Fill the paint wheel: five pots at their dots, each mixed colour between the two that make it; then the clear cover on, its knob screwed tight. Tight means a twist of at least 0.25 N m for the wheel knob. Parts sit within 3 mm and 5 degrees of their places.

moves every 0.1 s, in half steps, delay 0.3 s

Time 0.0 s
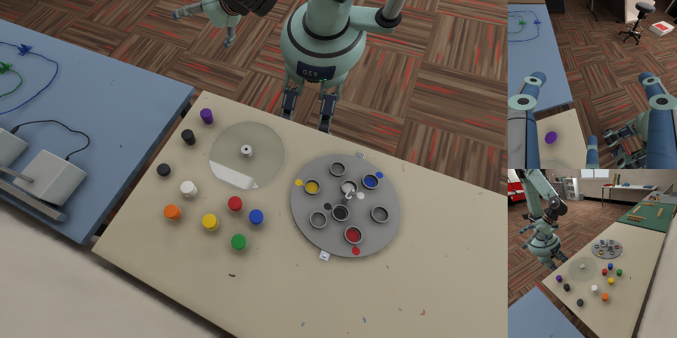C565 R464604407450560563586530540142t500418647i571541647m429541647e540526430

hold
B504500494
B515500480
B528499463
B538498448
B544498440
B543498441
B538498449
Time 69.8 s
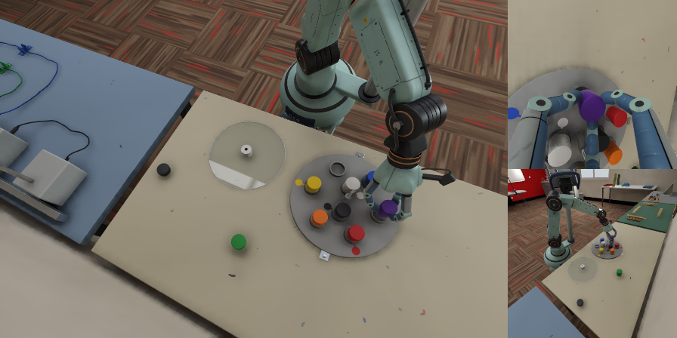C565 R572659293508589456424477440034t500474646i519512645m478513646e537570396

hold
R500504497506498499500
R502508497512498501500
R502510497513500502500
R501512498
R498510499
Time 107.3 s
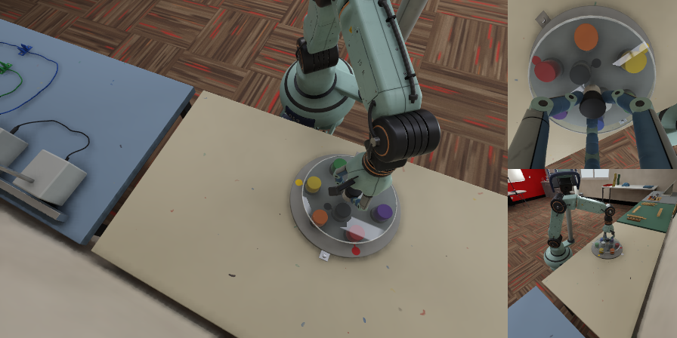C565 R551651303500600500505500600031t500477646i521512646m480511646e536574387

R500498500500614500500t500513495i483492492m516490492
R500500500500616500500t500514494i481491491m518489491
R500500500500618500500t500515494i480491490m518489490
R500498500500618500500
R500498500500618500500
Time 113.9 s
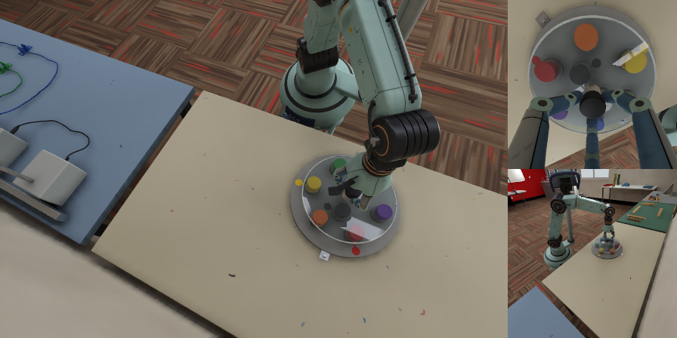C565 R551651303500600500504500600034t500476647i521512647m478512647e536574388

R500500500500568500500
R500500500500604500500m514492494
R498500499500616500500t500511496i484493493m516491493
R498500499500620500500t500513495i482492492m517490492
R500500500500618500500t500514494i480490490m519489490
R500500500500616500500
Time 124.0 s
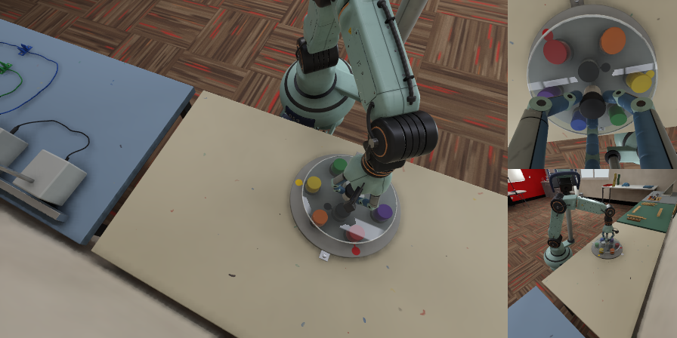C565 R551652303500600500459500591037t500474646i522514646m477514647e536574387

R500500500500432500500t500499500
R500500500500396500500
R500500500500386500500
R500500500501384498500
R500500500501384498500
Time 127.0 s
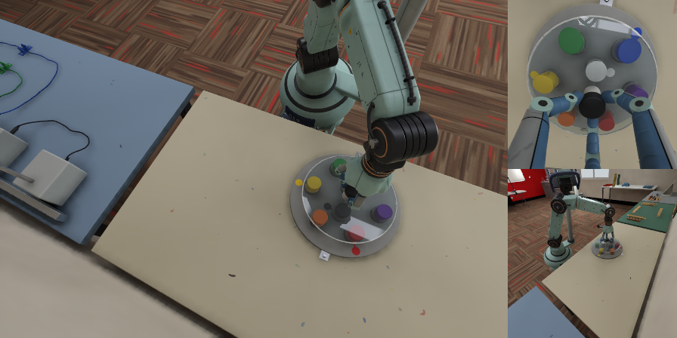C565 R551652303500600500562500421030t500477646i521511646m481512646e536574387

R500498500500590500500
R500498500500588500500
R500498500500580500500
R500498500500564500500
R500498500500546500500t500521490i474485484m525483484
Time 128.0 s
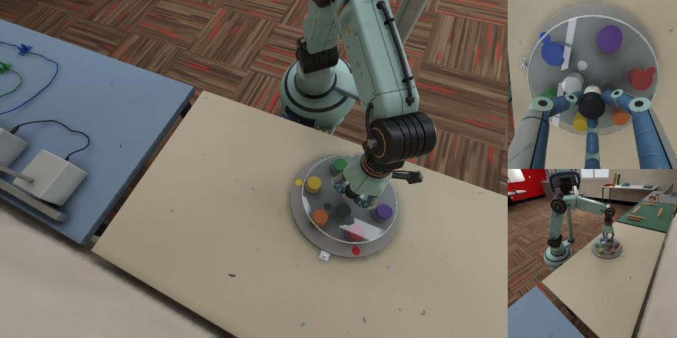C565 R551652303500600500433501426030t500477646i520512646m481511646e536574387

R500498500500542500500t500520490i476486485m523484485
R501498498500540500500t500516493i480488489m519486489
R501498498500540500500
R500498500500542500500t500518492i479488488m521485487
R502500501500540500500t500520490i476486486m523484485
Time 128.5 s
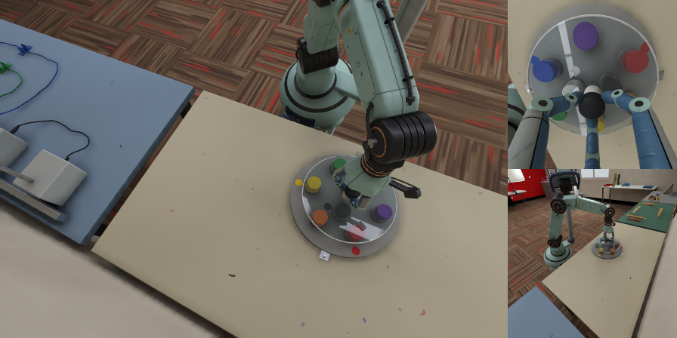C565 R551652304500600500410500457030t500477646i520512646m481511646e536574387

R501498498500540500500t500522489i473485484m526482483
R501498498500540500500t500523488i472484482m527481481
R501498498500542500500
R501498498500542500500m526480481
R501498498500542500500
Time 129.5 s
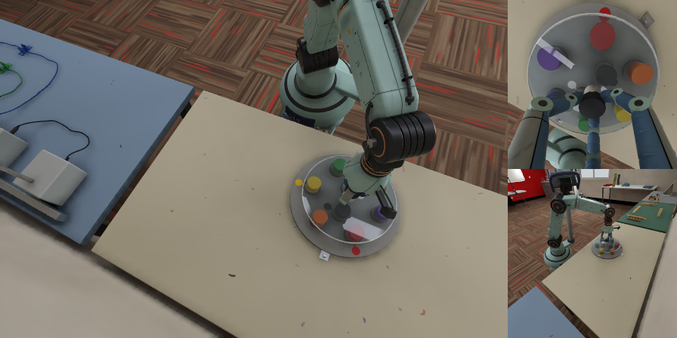C565 R551652304500600500406500533029t500477646i521509646m483513646e536574387

R501498496500516500500
R500500500500494500500i468490482m521474482
hold
hold
hold
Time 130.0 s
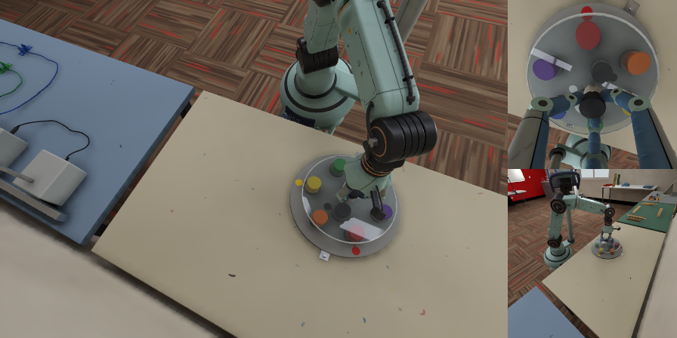C565 R551652304500600500413500550029t500477646i522509646m483514645e536574387

Ri468490482m521474482
Rt500513494i482493491m514485491
Rt500501500i498499500m501498500
Rt500498500i501501500m498501500
Rt500496500i503502500m497502500
Rt500491500i507506500m490504500
Rt500484500i513510500m483507500
Rt500489500i510508500m486505500
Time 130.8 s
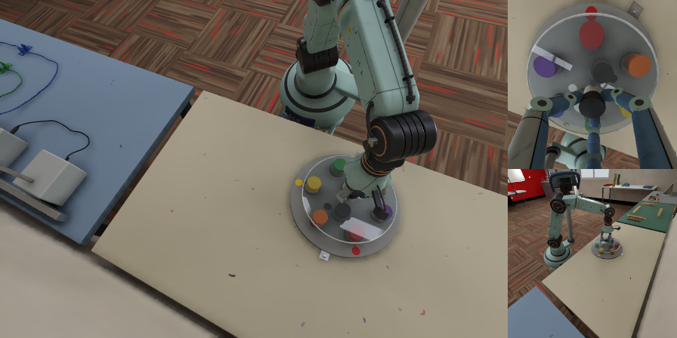C565 R551652304500600500411500545033t500475646i523510647m482515646e536574388

Rt500494500m492502500
Ri501502500m498500500
hold
hold
hold
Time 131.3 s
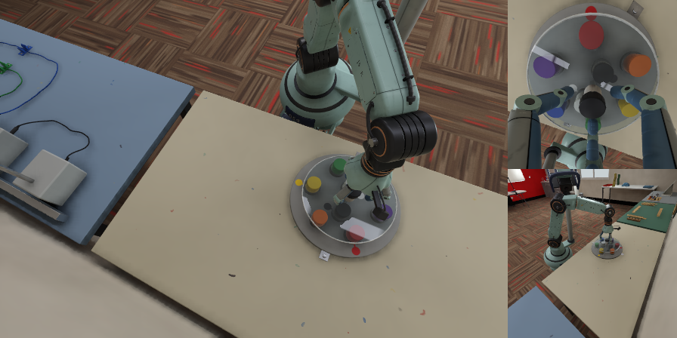C565 R551652304500600500411500546063t500460646i535519647m466520646e536574388

hold
R500498500
R499486502
R499464504
R499442519
R497424547498500499500
R496422575488500499500
R495434597470500498500
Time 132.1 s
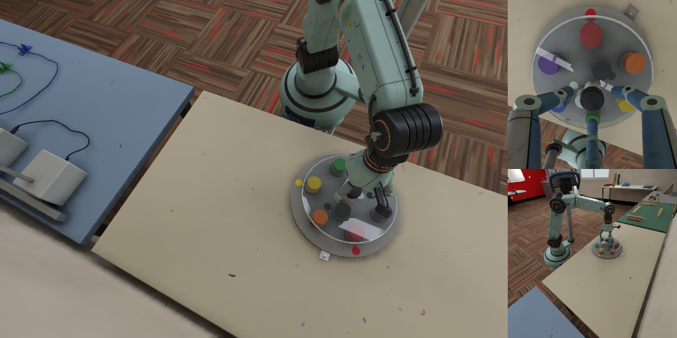C565 R551647305500600500411500546064t500460646i535520647m465520646e535573389

R493452600456500496500
R492470587453500497500
R497486557465500497500
R500496524482500497500
hold
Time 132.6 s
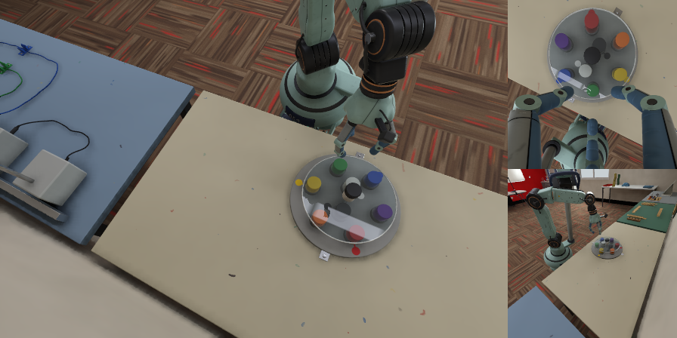C565 R550630327502597474411514544064t500460646i534520647m466520646e528565422

hold
hold
hold
hold
hold
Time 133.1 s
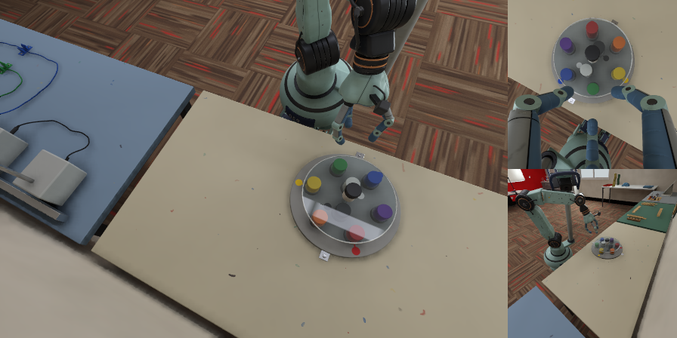C565 R549629331503593462411520542064t500460646i534520647m466520646e523566438

hold
hold
hold
hold
hold
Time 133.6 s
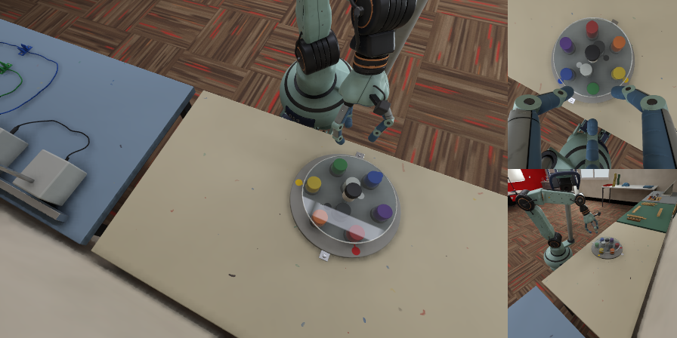C565 R549629331503593463411520542064t500460646i534520647m466520646e523566438

hold
hold
hold
hold
hold
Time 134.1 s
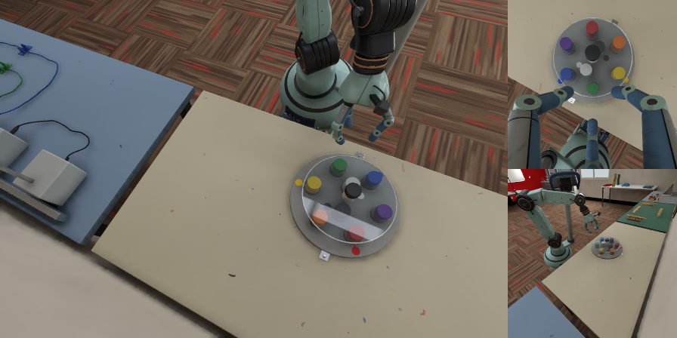C565 R549629331503593463411520542064t500460646i534520647m466520646e523566438

done
